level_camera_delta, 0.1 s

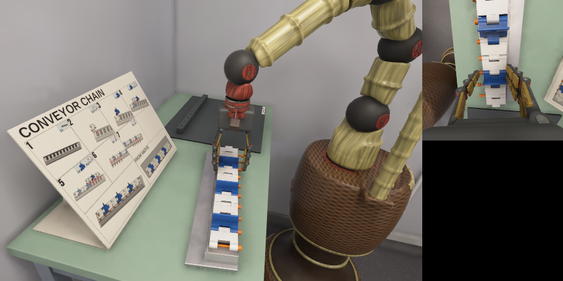R 84 420 591, 1 100 0, -100 1 9, 68. Camera 485, 3 51 86, 100 -6 0

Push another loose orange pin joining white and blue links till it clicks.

R499501500500500501487
